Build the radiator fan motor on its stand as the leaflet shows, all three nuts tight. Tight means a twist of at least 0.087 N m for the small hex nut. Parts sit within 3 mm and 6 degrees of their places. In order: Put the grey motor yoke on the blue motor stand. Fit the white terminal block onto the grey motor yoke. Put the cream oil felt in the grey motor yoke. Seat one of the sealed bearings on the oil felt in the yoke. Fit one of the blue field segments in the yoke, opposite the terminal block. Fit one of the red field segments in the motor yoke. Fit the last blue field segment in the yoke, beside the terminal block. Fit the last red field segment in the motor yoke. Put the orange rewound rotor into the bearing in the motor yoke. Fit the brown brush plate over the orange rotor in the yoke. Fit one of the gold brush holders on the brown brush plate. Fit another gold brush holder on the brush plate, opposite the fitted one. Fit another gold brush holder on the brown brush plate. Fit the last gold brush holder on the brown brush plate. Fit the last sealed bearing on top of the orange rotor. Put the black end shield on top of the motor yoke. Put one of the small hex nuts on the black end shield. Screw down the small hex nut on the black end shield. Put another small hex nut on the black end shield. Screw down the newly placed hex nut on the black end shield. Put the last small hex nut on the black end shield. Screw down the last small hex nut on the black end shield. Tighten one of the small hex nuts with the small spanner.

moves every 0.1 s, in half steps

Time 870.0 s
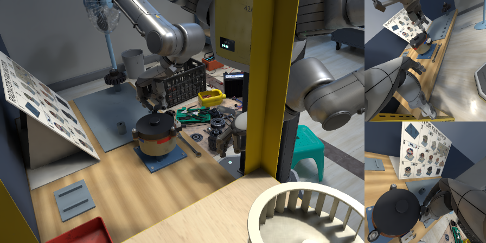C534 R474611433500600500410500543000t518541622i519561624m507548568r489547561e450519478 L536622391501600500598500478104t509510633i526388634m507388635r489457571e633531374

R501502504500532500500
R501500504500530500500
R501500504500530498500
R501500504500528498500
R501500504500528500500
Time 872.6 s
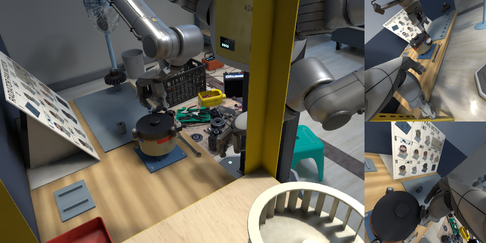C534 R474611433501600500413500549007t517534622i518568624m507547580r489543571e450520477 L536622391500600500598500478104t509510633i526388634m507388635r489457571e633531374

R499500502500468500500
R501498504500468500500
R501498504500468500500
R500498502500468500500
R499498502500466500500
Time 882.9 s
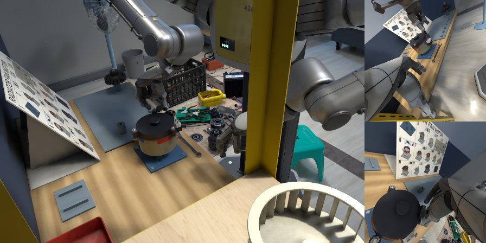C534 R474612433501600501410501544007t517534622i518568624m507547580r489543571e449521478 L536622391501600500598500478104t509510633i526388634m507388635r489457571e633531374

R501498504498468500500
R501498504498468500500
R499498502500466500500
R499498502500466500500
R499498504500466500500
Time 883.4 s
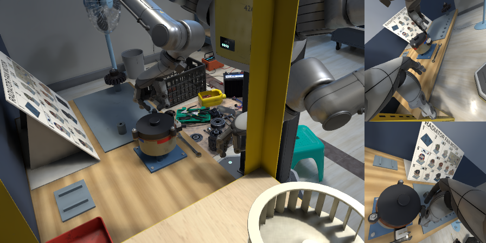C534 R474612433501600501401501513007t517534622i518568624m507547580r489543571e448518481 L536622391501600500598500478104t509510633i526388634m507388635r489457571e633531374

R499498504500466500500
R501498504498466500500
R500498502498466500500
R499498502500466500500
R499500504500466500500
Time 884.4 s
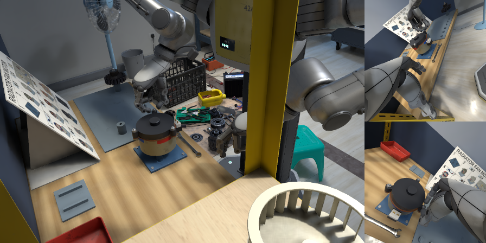C534 R474612433500600501414501449007t517534622i518568624m507547580r489543571e440515493 L536622391500600500598500478104t509510633i526388634m507388635r489457571e633531374

R499498504500466500500e486494528
R501498504500466500500
R500498502500468500500
R500500502498468499500
R500498502498468499500
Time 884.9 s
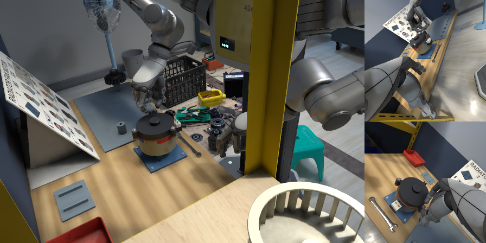C534 R474612432500600501435501424007t517534622i518568624m507547580r489543571e436514501 L536622391500600500598500478104t509510633i526388634m507388635r489457571e633531374

R500498502500470500500
R499498502500470500500
R499498502500470498500
R499498502500472498500
R499498502500474498500
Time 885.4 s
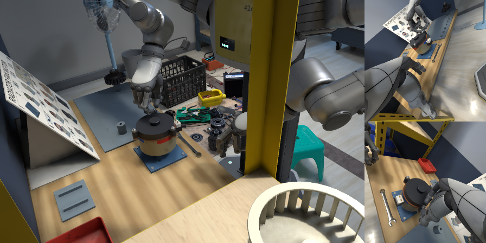C534 R474612432499600501459501409007t517534622i518568624m507547580r489543571e432515509 L536622391500600500598500478104t509510633i526388634m507388635r489457571e633531374

R500498502500476498500
R500498502498484500500
hold
hold
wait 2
Rt501504500i501496500
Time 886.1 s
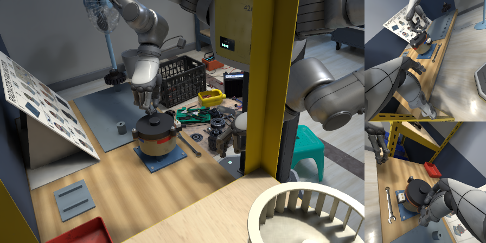C534 R474611432499600501471500404007t517534622i518568624m507547580r489543571e431515512 L536622391501600500598500478104t509510633i526388634m507388635r489457571e633531374

Rt501505500i501495500
Rt501505500i501495500
Rt501505500i500495500
Rt501505500i500495500
Rt500501500i500495500
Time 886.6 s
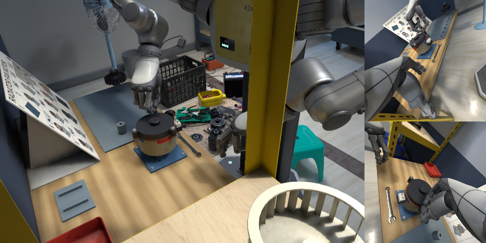C534 R474611432499600501471500404000t518540623i519561624m507547580r489543571e431515512 L536622391501600500598500478104t509510633i526388634m507388635r489457571e633531374

Rt500501499i500499499
Rt501504498i501497498r500500499
Rt501507498i501495497m500500497r500500497
Rt501507498i501496498
Rt501507498i501495498m500500496r500500497
Rm500500497r500500497
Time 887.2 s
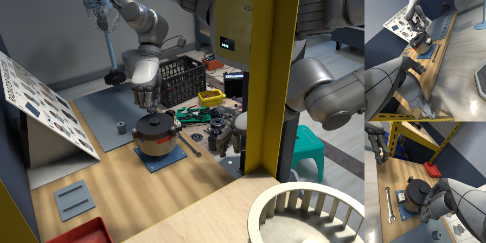C534 R474611432499600501471500404000t518541623i519560624m507547577r489543568e431515512 L536622391501600500598500478104t509510633i526388634m507388635r489457571e633531374

Rm500500497r500500497
Rm500500497r500501497
hold
Rm500500497r500501497
hold
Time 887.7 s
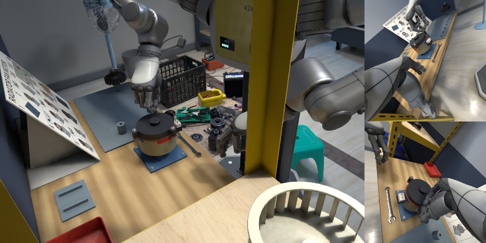C534 R474611432499600501471500404000t518541623i520560624m507548572r489545563e431515512 L536622391501600500598500478104t509510633i526388634m507388635r489457571e633531374

R500500502500506500500m500500497r500501497
R500500502500518500500e508496484
R500500502500526500500m500501497r500501498e511496477
R500500502500528500500e510498475
R500500502500528500500
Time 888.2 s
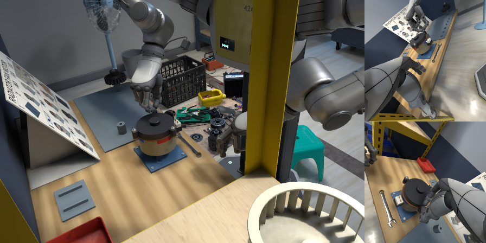C534 R474611432500600501453501412000t518540623i520560624m507548568r489546560e433515508 L536622391501600500598500478104t509510633i526388634m507388635r489457571e633531374

R501500504500530500500
R501500504500532500500
R501500504500532500500
R501500504500532500500
R501500504500532502500
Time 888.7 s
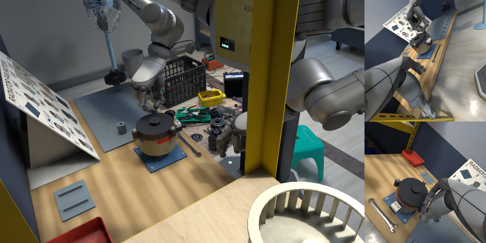C534 R474611432501600501429501430000t518541623i520560624m507549568r489546560e436514501 L536622391501600500598500478104t509510633i526388634m507388635r489457571e633531374

R501500504500534502500
R501500504500534500500
R500500502500534500500e521500468
R501500504500534500500
R501500504500534500500
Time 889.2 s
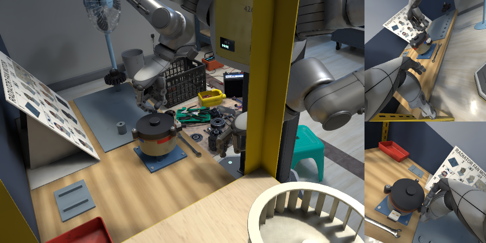C534 R474611433501600500410501456000t518541623i520560624m507549568r489546560e441514492 L536622391501600500598500478104t509510633i526388634m507388635r489457571e633531374

R501500504500536500500
R500500502500536500500
R500500502502534500500
R500500502500534500500
R500500502500534502500
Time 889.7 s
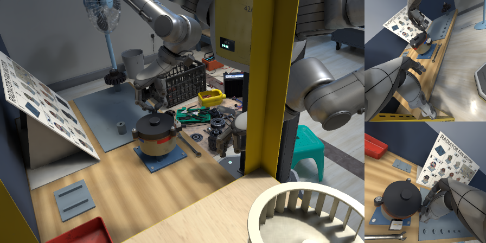C534 R474611433501600500401501489000t518541623i520560624m507549568r489546560e445516486 L536622391501600500598500478104t509510633i526388634m507388635r489457571e633531374

R500500502500536500500
R501500504500536500500
R501500504500534500500
R500500502500534500500
R500500502500534500500
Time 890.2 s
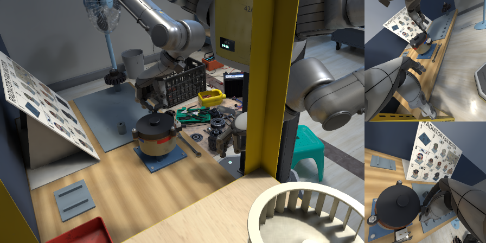C534 R474611433501600500403501523000t518541623i520560624m507549568r489546560e448519480 L536622391501600500598500478104t509510633i526388634m507388635r489457571e633531374

R500500502500532500500
R500502502500532500500
R500502502500532500500
R500502502500532500500e505510486
R500502502500530500500
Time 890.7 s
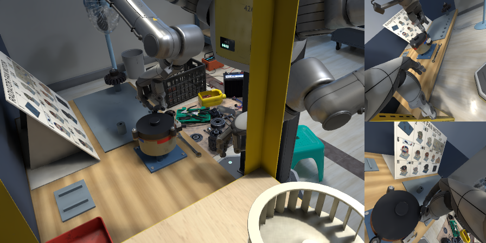C534 R474611433501600501414500551000t518541623i520560624m507549568r489546560e449522477 L536622391500600500598500478104t509510633i526388634m507388635r489457571e633531374

R500502502500528500500
R500500502500528500500
R500502502498528500500
R500502502498528499500
R500502502500522498500
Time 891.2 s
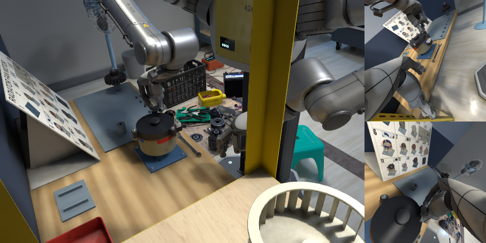C534 R474611433501600500431501572000t518541623i520560624m507549568r489546560e449524476 L536622391501600500598500478104t509510633i526388634m507388635r489457571e633531374

hold
hold
R500498502500500500500
hold
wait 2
Ri500495498r500501500
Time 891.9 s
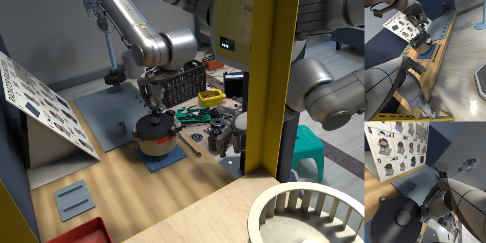C534 R474611433501600500432500574000t518541623i520560624m507549568r489546560e449525475 L536622391501600500598500478104t509510633i526388634m507388635r489457571e633531374

Rt501502499i500498499
Rt500499500i500501500r500499500
Rr500499500
Ri500501500
Rt500498500i500502500
Rt500497500i500503500
Rt499494500i499506500m500499503r500499503
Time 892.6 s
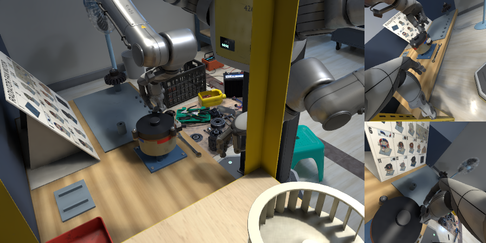C534 R474611433501600500432500574002t518538623i519563624m507548568r489545560e449525475 L536622391501600500598500478104t509510633i526388634m507388635r489457571e633531374

Rm500498507r500499506
Rm499499509r500498507
Rm499499507r500499506
Rm500500505r500499505
hold
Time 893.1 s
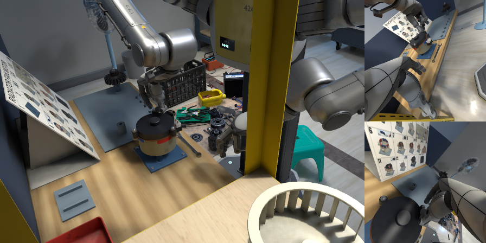C534 R474611433501600500432500574007t517534623i518568624m507546578r489543569e449525475 L536622391501600500598500478104t509510633i526388634m507388635r489457571e633531374

R499500504500490500500m500501502r500500502
R499502502498478500500m500501502
R500500502498474500500r500500501
R501500504500472500500
R499500504500470500500
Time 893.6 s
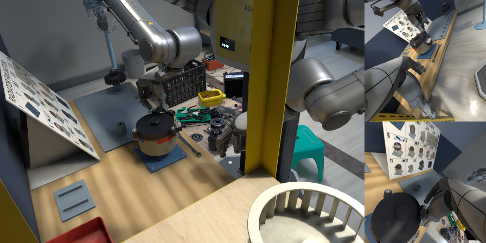C534 R474612433501600500418501557007t517534623i518568624m507547580r489543571e449524476 L536622391500600500598500478104t509510633i526388634m507388635r489457571e633531374

R499498504500470500500
R499496502500470500500
R500496502500468500500
R501498504500468500500
R501498504498468500500
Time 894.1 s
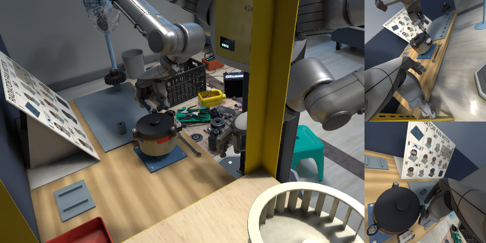C534 R474612433501600501405501530007t517534623i518568624m507547580r489543571e448521478 L536622391501600500598500478104t509510633i526388634m507388635r489457571e633531374

R499498502498468500500
R499498502500466500500
R501498504500466500500
R499498504500466500500
R499498504500466500500
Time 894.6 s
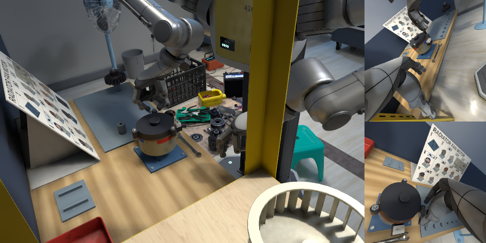C534 R474612433501600501400501498007t517534623i518568624m507547580r489543571e446518483 L536622391500600500598500478104t509510633i526388634m507388635r489457571e633531374

R500500502498466500500
R499498502498466500500e490490519
R499498504500464500500e489490523
R499498504500464500500e485494524
R500498502500466498500e484496525
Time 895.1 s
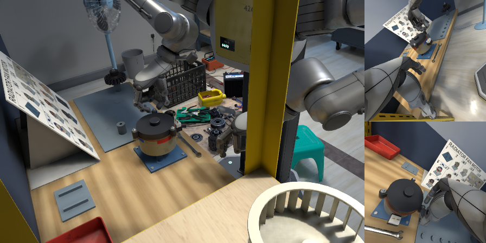C534 R474612433500600501406501465007t517534623i518568624m507547580r489543571e443516488 L536622391500600500598500478104t509510633i526388634m507388635r489457571e633531374

R500498502500466498500
R501498504498466500500
R500498502498466500500
R500498502500466500500
R499498502500466500500
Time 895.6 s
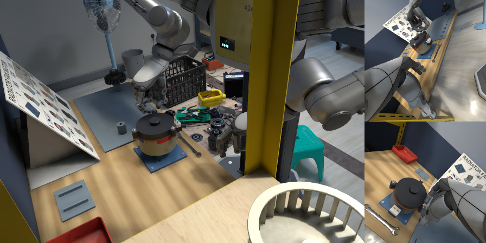C534 R474612432499600501423501436007t517534623i518568624m507547580r489543571e439515496 L536622391500600500598500478104t509510633i526388634m507388635r489457571e633531374

R499498504500466498500
R499498504500468498500
R501498504498468499500
R500500502498470499500
R500498502500470500500
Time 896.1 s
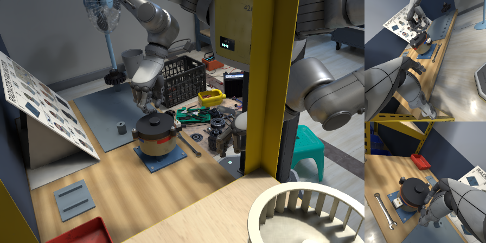C534 R474612432500600501446501416007t517534623i518568624m507547580r489543571e434515504 L536622391500600500598500478104t509510633i526388634m507388635r489457571e633531374

R500498502500470500500
R499498502500472498500
R499498504500472498500e490500527
R500498502498474499500
R499498502498484500500
